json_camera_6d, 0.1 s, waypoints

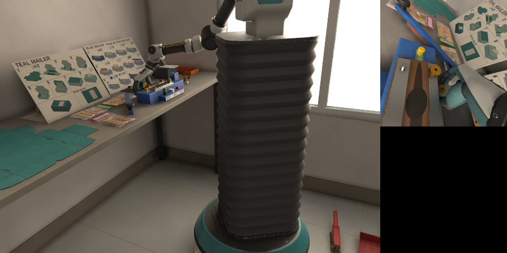R -252 -177 1707, 5 92 38, -87 23 -43, 38, tips 15 20 124, 23 73 126, 6 73 125, -10 40 66, -22 40 59. Base. Camera 1277, -5 -92 -38
{"arm": {"position": [-0.252, -0.177, 1.707], "rotation": [0.482, 0.314, -0.818, -0.875, 0.225, -0.429], "gripper": 0.038, "thumb": [0.015, 0.020, 0.124], "index": [0.023, 0.073, 0.126], "middle": [0.006, 0.073, 0.125], "ring": [-0.010, 0.040, 0.066], "little": [-0.022, 0.040, 0.059]}, "base": [0.000, 0.000, 0.000]}

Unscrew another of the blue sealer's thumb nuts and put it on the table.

{"arm": {"position": [-0.252, -0.192, 1.701], "rotation": [0.482, 0.314, -0.818, -0.875, 0.225, -0.429], "gripper": 0.038, "thumb": [0.015, 0.020, 0.124], "index": [0.023, 0.073, 0.126], "middle": [0.006, 0.074, 0.125], "ring": [-0.010, 0.041, 0.065], "little": [-0.021, 0.040, 0.059]}, "base": [0.000, 0.000, -0.001]}
